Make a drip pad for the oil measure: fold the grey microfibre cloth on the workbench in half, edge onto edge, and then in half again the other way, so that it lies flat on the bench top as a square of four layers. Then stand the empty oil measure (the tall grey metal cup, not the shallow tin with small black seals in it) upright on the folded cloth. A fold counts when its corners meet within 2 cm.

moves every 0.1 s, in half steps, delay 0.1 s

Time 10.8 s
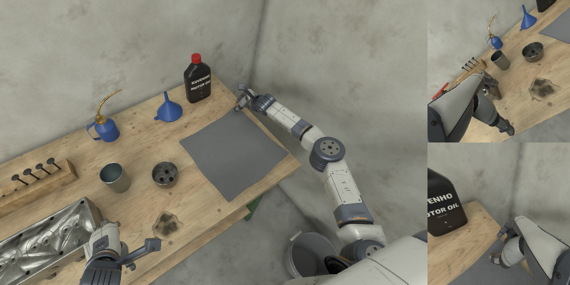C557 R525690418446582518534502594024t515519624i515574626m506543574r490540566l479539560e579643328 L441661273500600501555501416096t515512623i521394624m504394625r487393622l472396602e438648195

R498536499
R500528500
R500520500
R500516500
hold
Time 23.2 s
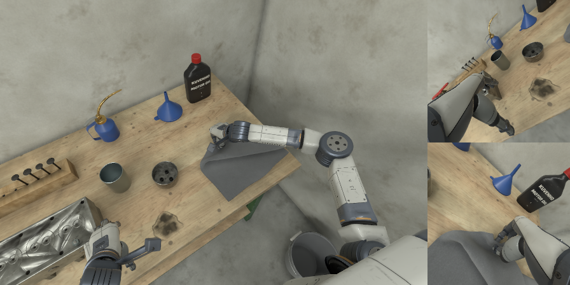C557 R505690369500600501446499584000t515538623i516556624m507545562r490543556l478542551e583634328 L441661273500600501555501416096t515512623i521394624m504394625r487393622l472396602e439648195

R512432452515514506500
R514436442514514508500i501490496e529466494
R518448432514514508500t501510497
R520462423515514506500
R519480418515514506500
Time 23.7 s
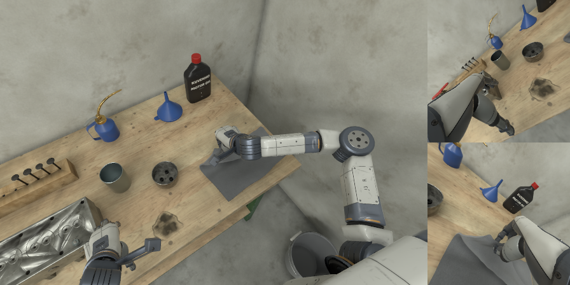C557 R509675353495599516458483589000t515539623i516556624m507545562r490543556l478542551e591627327 L441661273500600501555501416096t515512623i521394624m504394625r487393622l472396602e439648195

R520498416517516507500i502489496
R521518417517516507500e472500502
R520536423517516504500
R516550433517516504500
R512556445515514506500
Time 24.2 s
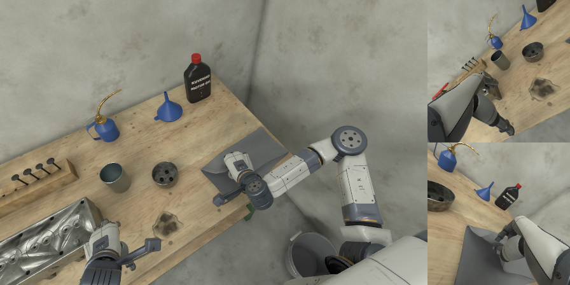C557 R514681333492594533473466590000t515539623i516557624m507545562r490543556l478542551e582629328 L441661273500600501555501416096t515512623i521394624m504394625r487393622l472396602e439648195

R509552460513510506500
R507544473508508503500
R503532485504506501500
R503520492
hold
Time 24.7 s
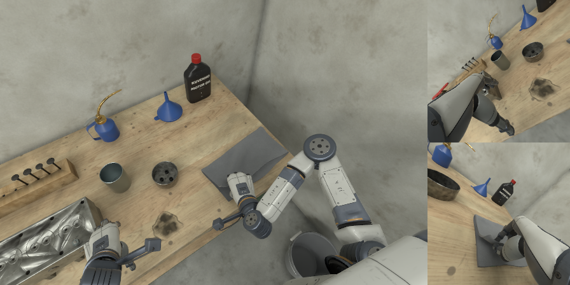C557 R515691326491591541480458589000t514539623i516557625m507545562r490543556l478542551e573638328 L441661273500600501555501416096t515512623i521394624m504394625r487393622l472396602e439648195

R501502498500500500500
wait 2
R500500497t502508498i502490497
Rt502507498i501491497
R499500494t501504499i500494498m500500502r500499502l500499501
Rt501496500i499502499m499499507r500499504l500499503
